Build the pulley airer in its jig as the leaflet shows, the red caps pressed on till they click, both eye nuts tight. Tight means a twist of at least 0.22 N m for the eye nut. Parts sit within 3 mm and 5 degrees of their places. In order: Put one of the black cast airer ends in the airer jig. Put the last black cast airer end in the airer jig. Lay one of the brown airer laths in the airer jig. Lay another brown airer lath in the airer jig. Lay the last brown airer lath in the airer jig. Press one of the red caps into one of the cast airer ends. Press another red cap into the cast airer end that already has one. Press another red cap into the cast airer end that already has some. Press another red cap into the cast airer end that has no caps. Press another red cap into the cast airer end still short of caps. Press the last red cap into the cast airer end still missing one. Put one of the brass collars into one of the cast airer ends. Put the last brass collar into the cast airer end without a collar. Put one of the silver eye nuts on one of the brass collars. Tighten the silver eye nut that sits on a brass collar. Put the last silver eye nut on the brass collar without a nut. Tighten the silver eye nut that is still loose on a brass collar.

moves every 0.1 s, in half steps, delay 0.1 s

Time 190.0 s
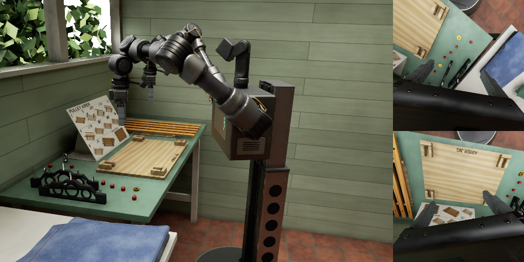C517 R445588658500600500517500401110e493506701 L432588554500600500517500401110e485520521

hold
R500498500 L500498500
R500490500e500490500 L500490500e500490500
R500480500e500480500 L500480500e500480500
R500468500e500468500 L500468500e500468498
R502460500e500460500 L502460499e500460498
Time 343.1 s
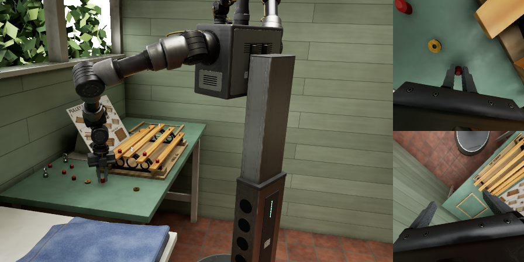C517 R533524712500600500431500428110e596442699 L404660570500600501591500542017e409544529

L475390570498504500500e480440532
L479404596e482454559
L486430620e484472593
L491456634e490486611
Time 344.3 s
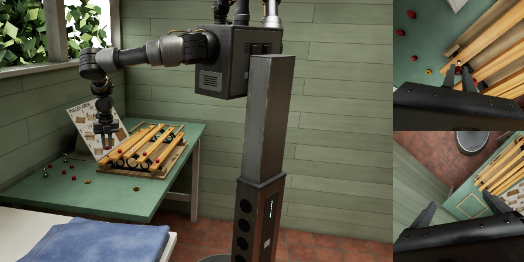C517 R534524712500600500431500428110e596442699 L400638606500600500591500542017e405534556

hold
hold
hold
hold
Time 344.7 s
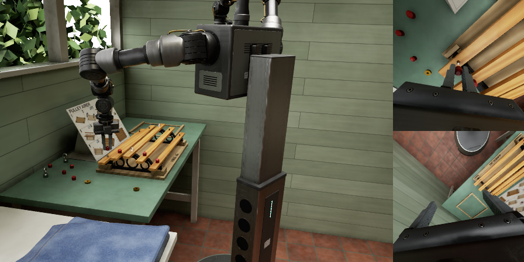C517 R534524712500600500431500428110e596442699 L400639606500600500591500542017e406534556

L500500500
hold
hold
hold
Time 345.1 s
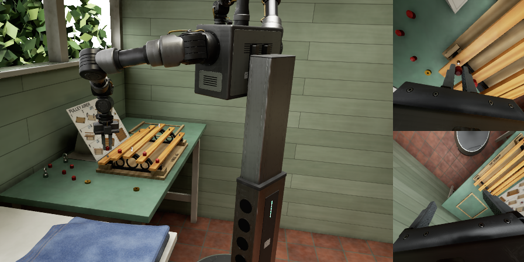C517 R534524712500600500431500428110e596442699 L400639606500600500591500542017e406534556

L500510502
L497522505
L497530505
L499530504
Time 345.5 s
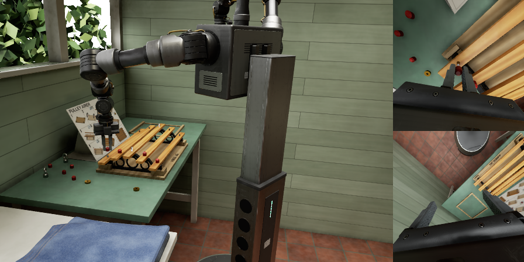C517 R534524712500600500431500428110e596442699 L400640607500600500591500542017e406535557

L501526502
L502520500
L500512498
L500506498
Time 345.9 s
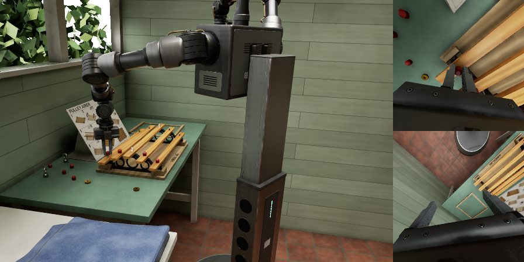C517 R534524712500600500431500428110e596442699 L400645608500600500591500542018e407539559

hold
hold
L501500496
L501496496
